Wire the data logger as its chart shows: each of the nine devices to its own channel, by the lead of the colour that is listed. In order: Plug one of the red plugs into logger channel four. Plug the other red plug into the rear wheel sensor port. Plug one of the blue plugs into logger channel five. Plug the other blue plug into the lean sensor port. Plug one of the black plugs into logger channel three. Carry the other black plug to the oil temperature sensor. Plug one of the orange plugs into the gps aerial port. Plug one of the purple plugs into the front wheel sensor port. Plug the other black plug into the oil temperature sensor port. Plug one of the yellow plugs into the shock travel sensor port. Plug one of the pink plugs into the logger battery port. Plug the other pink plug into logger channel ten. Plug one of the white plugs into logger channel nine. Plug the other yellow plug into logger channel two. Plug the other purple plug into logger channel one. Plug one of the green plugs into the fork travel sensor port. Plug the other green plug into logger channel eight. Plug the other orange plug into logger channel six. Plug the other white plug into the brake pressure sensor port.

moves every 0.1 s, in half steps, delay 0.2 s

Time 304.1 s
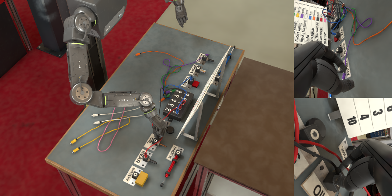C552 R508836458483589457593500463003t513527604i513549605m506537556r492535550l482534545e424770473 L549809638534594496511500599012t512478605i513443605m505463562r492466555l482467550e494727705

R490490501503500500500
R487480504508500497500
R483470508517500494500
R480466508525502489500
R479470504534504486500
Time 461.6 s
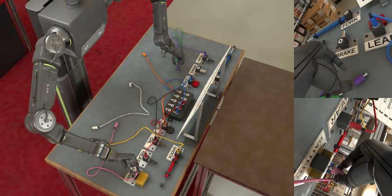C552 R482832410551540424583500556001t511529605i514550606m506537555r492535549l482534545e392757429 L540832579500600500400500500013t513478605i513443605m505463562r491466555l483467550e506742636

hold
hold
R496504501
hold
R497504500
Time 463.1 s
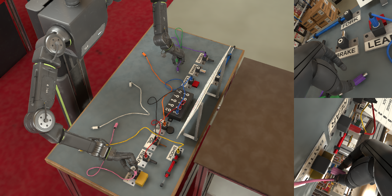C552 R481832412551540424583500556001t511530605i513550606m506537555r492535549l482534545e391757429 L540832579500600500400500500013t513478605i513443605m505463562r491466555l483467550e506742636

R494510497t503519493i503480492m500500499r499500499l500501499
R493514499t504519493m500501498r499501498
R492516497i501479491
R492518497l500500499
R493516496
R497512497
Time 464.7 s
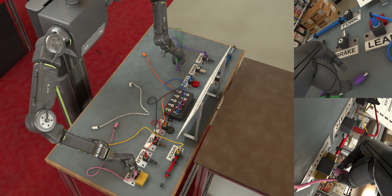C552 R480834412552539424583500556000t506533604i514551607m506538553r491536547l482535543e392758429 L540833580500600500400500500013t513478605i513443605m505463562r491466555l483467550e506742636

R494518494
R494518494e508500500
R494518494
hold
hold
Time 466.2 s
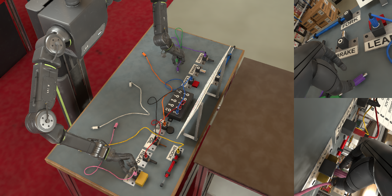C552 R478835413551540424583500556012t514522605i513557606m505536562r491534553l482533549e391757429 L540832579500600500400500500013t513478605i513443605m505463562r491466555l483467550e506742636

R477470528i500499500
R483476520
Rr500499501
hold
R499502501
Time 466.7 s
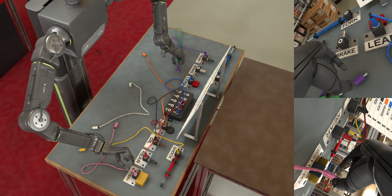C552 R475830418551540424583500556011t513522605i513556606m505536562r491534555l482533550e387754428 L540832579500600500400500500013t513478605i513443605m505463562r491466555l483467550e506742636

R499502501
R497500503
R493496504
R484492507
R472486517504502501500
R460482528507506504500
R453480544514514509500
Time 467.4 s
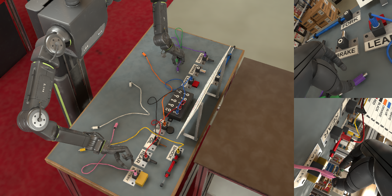C552 R473828419551540424583500556011t513522605i513556606m505536562r491533556l482533550e385752428 L540832579500600501400500500013t513478605i513443605m505463562r491466555l483467550e506742636

R452482556520520511500
R457486565527526516500
R465490566530528516500
R473494566533530516500
R477498565533530513500
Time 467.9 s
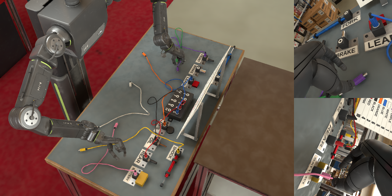C552 R464825429537554425590500544011t513522605i513556606m505536562r491533556l482533550e380748427 L540832579500600500400500500013t513478605i513443605m505463562r491466555l483467550e506742636

R483500565534530511500e514504497
R484500564535530510500
R486500562537530509500
R489500559535530507500
R490500558535530504500
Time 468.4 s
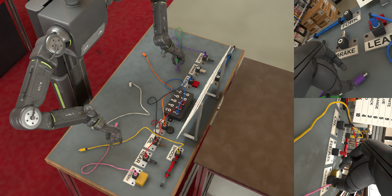C552 R459825444515575435597500523011t513522605i513556606m505536562r491533556l482533550e382749427 L540832579500600501400500500013t513478605i513443605m505463562r491466555l483467550e506742636

R490498558535528504500
R491500557537528503500
R494500557537530500500
R494502557535530499500
R494502557537530497500
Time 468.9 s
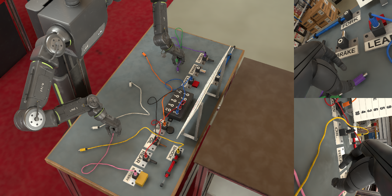C552 R456825457501590457600500500011t513522605i513556606m505536562r491533556l482533550e385753428 L540832579500600500400500500013t513478605i513443605m505463562r491466555l483467550e506742636

R493504558535530496500
R491508557535530493500
R491512554534528492500
R493520552533526493500e504522510
R494530545527522493500
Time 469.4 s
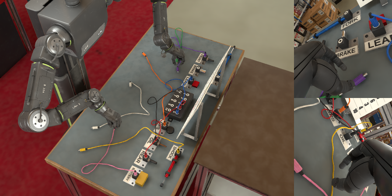C552 R455826469496598480598500480011t513522605i513556606m505536562r491533556l482533550e386757430 L540832579500600500400500500013t513478605i513443605m505463562r491466555l483467550e506742636

R496538538521518493500
R496536527513512496500
R496530518
R497518508501502499500
hold
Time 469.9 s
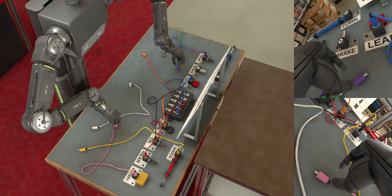C552 R454833479500600500593500464011t513522605i513556606m505536562r491533556l482533550e387764433 L540832579500600500400500500013t513478605i513443605m505463562r491466555l483467550e506742636

hold
hold
R499508499
R499516499
R497524497
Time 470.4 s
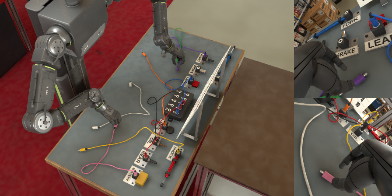C552 R454834480500600500593500463011t513522605i513556606m505536562r491533556l482533550e387764434 L540832579500600500400500500013t513478605i513443605m505463562r491466555l483467550e506742636

R496528499500498500500
R496532499
R494532500
R497528500
R499522501
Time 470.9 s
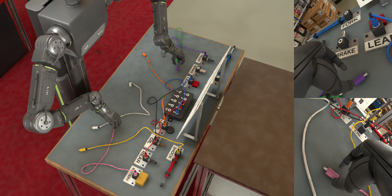C552 R454840479500600500593500464011t513522605i513556606m505536562r491533556l482533550e387766435 L540832579500600500400500500013t513478605i513443605m505463562r491466555l483467550e506742636

R497516500
R497512500
hold
R497508500
Rt500503500i500497500
Rt500505500i500495500
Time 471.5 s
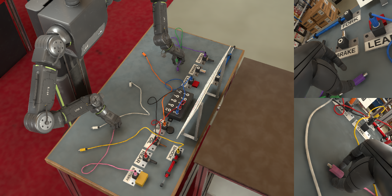C552 R454843480501600500593500464011t513522605i513556605m505536562r491533556l482533550e387768436 L540832579500600500400500500013t513478605i513443605m505463562r491466555l483467550e506742636

Ri500494500
Rt500506500i501493500
Rt500505500i501492500
Rt500505500i501491499
Rt500505500i501489499
Rt500503499r500500499
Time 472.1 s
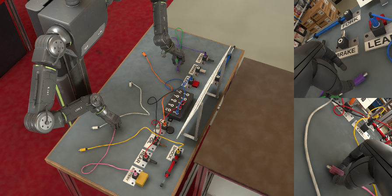C552 R454842479501600500593499464003t513529605i513553607m505536562r491533556l482533550e387768436 L540833579500600500400500500013t513478605i513443605m505463562r491466555l483467550e506742636

Rt501506497i502487496m500500498r500500498l500500498
R494510500501500501500i502488496m500500497r500500497
R493508499510500499500t501509498i502486496
R492508497518500496500m500500497r500500498l501500498e490478487
R493508496528500492500r500500498
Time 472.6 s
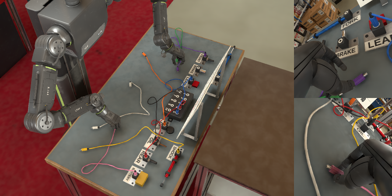C552 R454843479501600501593499464002t513529604i513551607m505536560r491533554l482533548e386767436 L540833579500600500400500500013t513478605i513443605m505463562r491466555l483467550e506742636

R494510494534500489500
R496510493538500487500m500500498r500501498l500501499
R494508492540500486500
R496510493540500486500
R494510494538500485500
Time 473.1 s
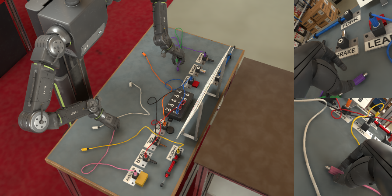C552 R454843479509597523593500464001t512529605i513550607m505536557r491534551l482533546e381761433 L540832579500600500400500500013t513478605i513443605m505463562r491466555l483467550e506742636

R496510496535500487500
R494510497528500489500
R496510499518500493500
hold
hold
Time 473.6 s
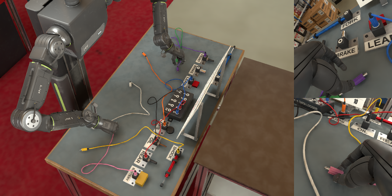C552 R454843479518588545593500464001t513529605i513549607m505536556r491534550l482534546e377759433 L540832579500600500400500500013t513478605i513443605m505463562r491466555l483467550e506742636

hold
hold
R503498503
R508486503499498501500
R520466509496496501500
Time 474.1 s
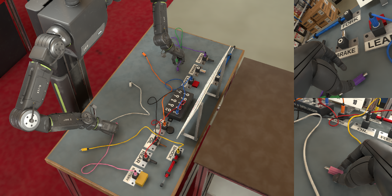C552 R454843479519586548593500464001t513529605i513549607m505536556r491534550l482534546e376759434 L540832579500600500400500500013t513478605i513443605m505463562r491466555l483467550e506742636

R530448513492492503500
R547432521483486506500
R558428527476480507500t501511497i502490497m500501499r500501499l500501499
R565432531469474508500e585482478
R565442534466472508500
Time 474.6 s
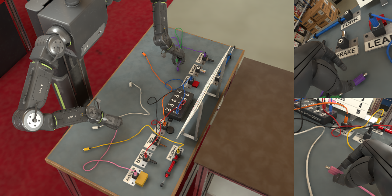C552 R462831481513590541596499471002t513529606i513549607m505537556r491535550l482534546e383755429 L540832579500600501400500500013t513478605i513443605m505463562r491466555l483467550e506742636

R564454533465470507500
R562462534465470507500
R561468533465472504500
R559470531465472501500
R555474530466472500500
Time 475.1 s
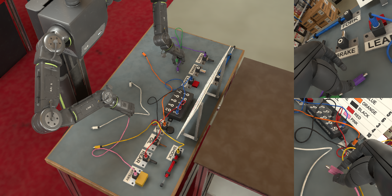C552 R476821488501598518600500492002t513529606i514549607m505537555r492535550l482535545e404755428 L540832579500600501400500500013t513478605i513443605m505463562r491466555l483467550e506742636

R549476530465472499500e593492517
R548480528463472497500
R549480524465472496500
R548482523466472494500
R547484521467470493500
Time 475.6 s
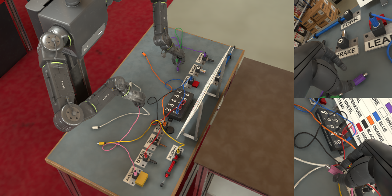C552 R488816493501600491599500514002t513529606i514549607m505537555r492535550l482535545e423754432 L540833579500600500400500500013t513478605i513443605m505463562r491466555l483467550e506742636

R544486521466470491500
R541488521466472489500
R540490520467472487500
R535494518467472487500
R535494516469472486500
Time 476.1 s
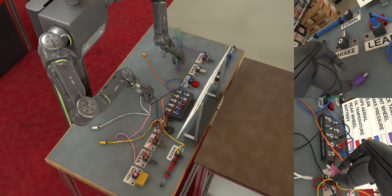C552 R498812497512594468594500535002t513529606i514549607m505537555r492535550l482535545e437753438 L540833579500600500400500500013t513478605i513443605m505463562r491466555l483467550e506742636

R534498514469470483500
R535498513470470482500e534486520
R534500511470470482500
R533500510472470480500
R531502511473470479500
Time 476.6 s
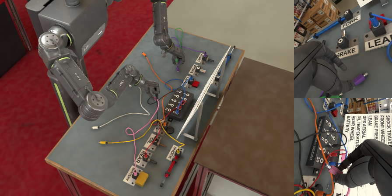C552 R507811499530583453585500553002t513529606i514549607m505537555r492535550l482535545e443752442 L540833579500600500400500500013t513478605i513443605m505463562r491466555l483467550e506742637

R528506509475470477500
R527508507476470476500
R525512503476470476500
R527516501477470475500
R527518499480470475500e500502503
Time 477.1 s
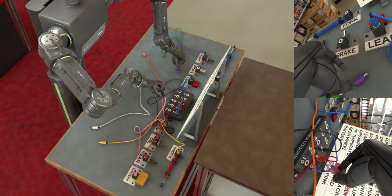C552 R515811501556564447569500572002t513529606i514549607m505537555r492535550l482535545e447752445 L540833579500600500400500500013t513478605i513443605m505463562r491466555l483467550e506742637

R528524497482468473500
R528534492484466476500
R525550489486466477500
R518564487492474486500
R511570489496484493500e491536514
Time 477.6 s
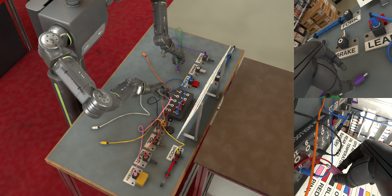C552 R523816501578544456550500587002t513529606i514549607m505537555r492535550l482535545e446755446 L540833579500600500400500500013t513478605i513443605m505463562r491466555l483467550e506742636

R503560492
R499546493
Rt500510497i501488496
R497512497
hold
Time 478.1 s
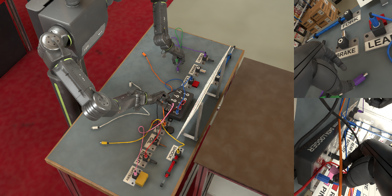C552 R524827500582541460544500590002t513529606i514549607m505537555r492535550l482535545e444761449 L540833579500600500400500500013t513478605i513443605m505463562r491466555l483467550e506742637

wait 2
R497502497
R497504494
hold
R499504496
R497506497
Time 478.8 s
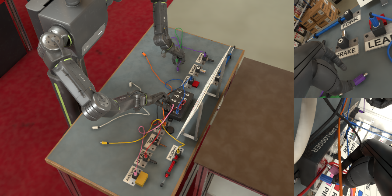C552 R524828499582541460544500590002t513528606i513548606m505537555r492535550l482535545e443762449 L540833579500600500400500500013t513478605i513443605m505463562r491466555l483467550e506742637

R496508499
hold
R497504500
R496502501
R492500503
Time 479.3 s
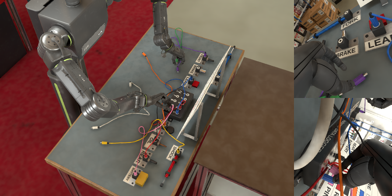C552 R524829499582541460544500590002t513528606i513548606m505537555r492535550l482535545e443763449 L540833579500600500400500500013t513478605i513443605m505463562r491466555l483467550e506742637

R490500504
R489500503
R489502503
hold
R493502501
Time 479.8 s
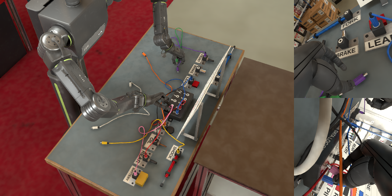C552 R523829500582541460544500590002t513528606i513548606m505537555r492535550l482535545e443763449 L540833579500600500400500500013t513478605i513443605m505463562r491466555l483467550e506742637

R494502500
R494504500
hold
hold
hold
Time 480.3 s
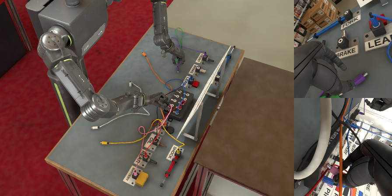C552 R522829500582541460544500590002t513528606i513548606m505537555r492535550l482535545e442763449 L540833579500600500400500500013t513478605i513443605m505463562r491466555l483467550e506742637

hold
R500498497
R503494497
R507494496
R510496496
R511498494e510488501
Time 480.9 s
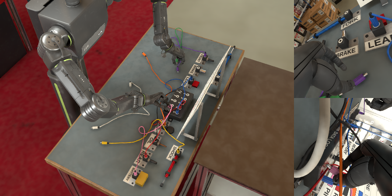C552 R522829500582541460544500590002t513528606i513548606m505537555r492535550l482535545e442763449 L540833579500600500400500500013t513478605i513443605m505463562r491466555l483467550e506742637

R511502494
R507506496
R503510497
R500512500
R499510499
